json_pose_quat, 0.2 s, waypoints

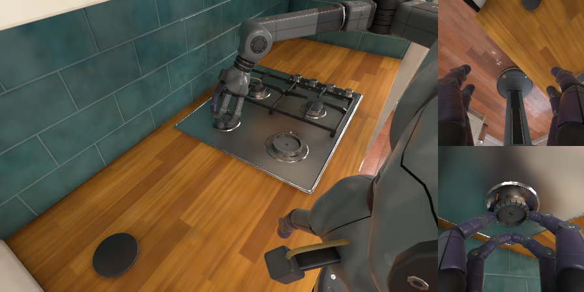R 626 -550 946, 42 3 -91, -3 100 1, 63, tips 22 -39 175, 22 43 176, -22 8 168, -22 -8 168. L 601 73 1141, 0 0 -100, 0 -100 0, 151, tips 22 88 176, 22 -88 176, -22 -88 176, -22 88 176. Camera 735 133 1460, -11 -71 -69, -99 17 -2
{"right": {"position": [0.626, -0.550, 0.946], "rotation": [0.215, -0.015, 0.976, 0.010], "gripper": 0.063, "thumb": [0.022, -0.039, 0.175], "index": [0.022, 0.043, 0.176], "middle": [-0.022, 0.008, 0.168], "ring": [-0.022, -0.008, 0.168]}, "left": {"position": [0.601, 0.073, 1.141], "rotation": [0.000, -1.000, 0.000, 0.000], "gripper": 0.151, "thumb": [0.022, 0.088, 0.176], "index": [0.022, -0.088, 0.176], "middle": [-0.022, -0.088, 0.176], "ring": [-0.022, 0.088, 0.176]}}

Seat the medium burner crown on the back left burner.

{"right": {"position": [0.627, -0.550, 0.946], "rotation": [0.217, -0.016, 0.976, 0.008], "gripper": 0.057, "thumb": [0.022, -0.041, 0.176], "index": [0.022, 0.044, 0.176], "middle": [-0.022, 0.009, 0.168], "ring": [-0.022, -0.009, 0.168]}}
